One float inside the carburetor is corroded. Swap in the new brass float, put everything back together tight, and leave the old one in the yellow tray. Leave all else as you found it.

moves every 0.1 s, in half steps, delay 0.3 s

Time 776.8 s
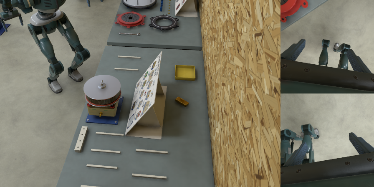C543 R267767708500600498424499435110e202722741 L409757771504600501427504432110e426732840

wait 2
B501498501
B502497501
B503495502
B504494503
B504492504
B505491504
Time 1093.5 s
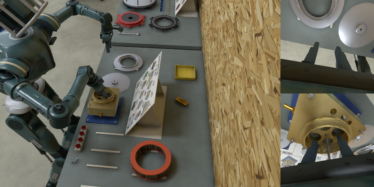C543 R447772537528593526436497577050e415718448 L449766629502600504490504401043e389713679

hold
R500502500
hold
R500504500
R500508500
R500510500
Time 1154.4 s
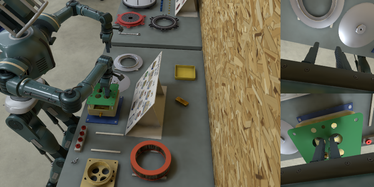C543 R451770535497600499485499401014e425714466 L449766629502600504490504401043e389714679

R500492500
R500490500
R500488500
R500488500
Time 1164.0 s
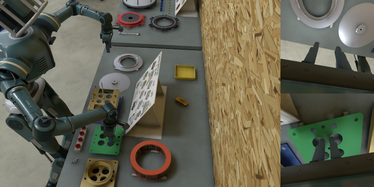C543 R459796476497600499485499401014e401722435 L449766629502600504490504401043e389714679

R502508500
R500506500
R500504500
R500504500
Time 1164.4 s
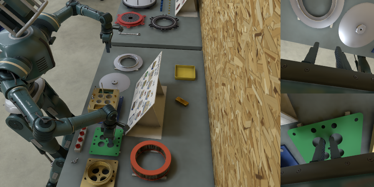C543 R459798476497600499485499401014e402723435 L449766629502600504490504401043e389714679

hold
hold
R500502498500500500512
hold
R500502500
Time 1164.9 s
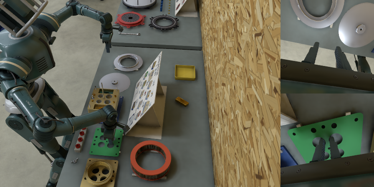C543 R459799476497600499485499401014e402724435 L449766629502600504490504401043e389714679

hold
hold
hold
R500496500e498508496 L501500492500500496500e502514500
R500492500 L500500482499500492496
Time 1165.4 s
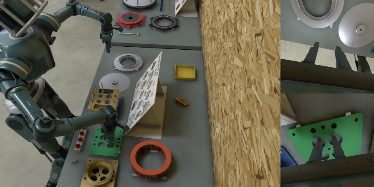C543 R459799476497600499485499401026e402724435 L449766629502600504490504401043e389714679

R500484500 L501498464499500488500
R500476500 L501498450498500482495
R500476500 L502500438498500476500
R500472500 L501500430498500474495
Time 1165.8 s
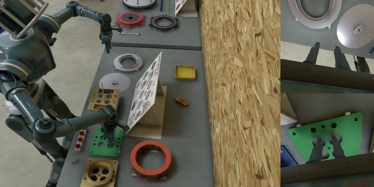C543 R459798476497600499485499401026e401725435 L449766626506600503490504401039e389716679

R498468498 L501500426496500474500
R496466498 L501498426495500472496
R492464497500500498500 L503496425497500472500
R489462495 L501498424497500472496
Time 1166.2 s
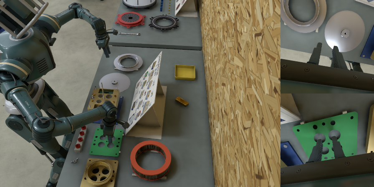C543 R459792476497600499485499401026e401723434 L450765612524597502491504401029e393718677

R487462495500500498500 L501498424497500472500
R485462493 L501496426497500472495e556532454
R485462493500500498500 L501496428498500474500
R485464491500500498500 L503498427498500474496
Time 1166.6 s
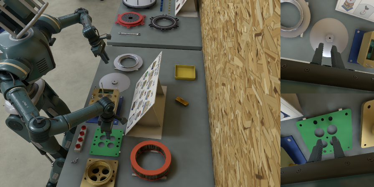C543 R456783475499600499485499401026e398718431 L451763593547588500492504400021e405726669

R485466493500500498500 L501500428498502474500
R487470495500500498500 L499502432498502476500
R492480497 L498506438496500482500
R496488496 L499512444499500486500
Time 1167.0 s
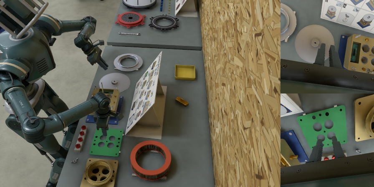C543 R454776473500600499485499401026e395716428 L452762578561579498492504400012e415732659

R498494498 L499516446499500488500e525520443
L499518448499500490503
L499520450499500492500
L502522454499500492495
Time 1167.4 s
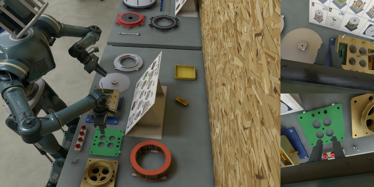C543 R452772472501600499485499401026e393714427 L451763565571570497492503400012e423740644

L502518458499502492500
L501516464499502494500
L502510474500500496500
L500506484
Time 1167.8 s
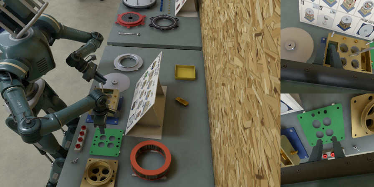C543 R452771472501600499485499401026e393714427 L451767554576565497493503400011e426745632

hold
L500500498
hold
hold
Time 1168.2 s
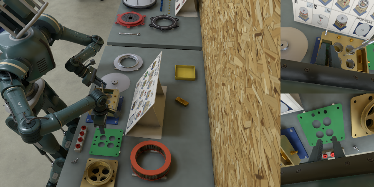C543 R452771472501600499485499401026e393714427 L452769549578563496493503400010e427747626

L502504500
L502506500
L504512502e501498506
L506516501
L508518499
L508520499
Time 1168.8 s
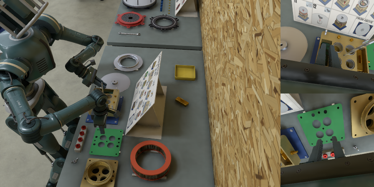C543 R452771472501600499485499401026e393714427 L452770549578563496493503400010e427747626

L506518499
L504516500
L502514500
L500514500
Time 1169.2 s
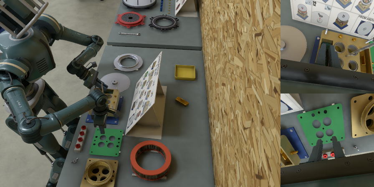C543 R452771472501600499485499401026e393714427 L454774549578563496493503400010e426748627

L500512500
L500512500
L500512500
L500510500
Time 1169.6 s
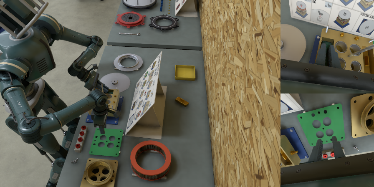C543 R452771472501600499485499401026e393714427 L454777549578563496493503400010e425749628

L500506500
hold
L500502500
hold
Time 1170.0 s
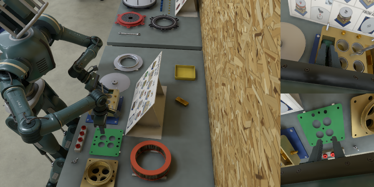C543 R452771472501600499485499401026e393714427 L454780549578563496493503400010e425750628

hold
hold
L500500500500500500497
hold
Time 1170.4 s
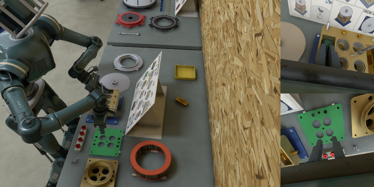C543 R452771472501600499485499401026e393714427 L454780549578563496493503400010e424750628

L500500500500500500497
hold
hold
L500500500500500500504
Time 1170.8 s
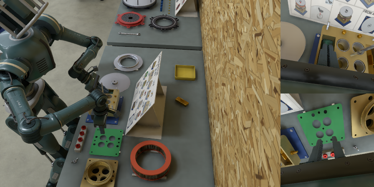C543 R452771472501600499485499401026e393714427 L454780549578563496493503400003e424750628

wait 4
L500498500
L500496500
L500492500
L500490500
L500488500e508492499
L500488500
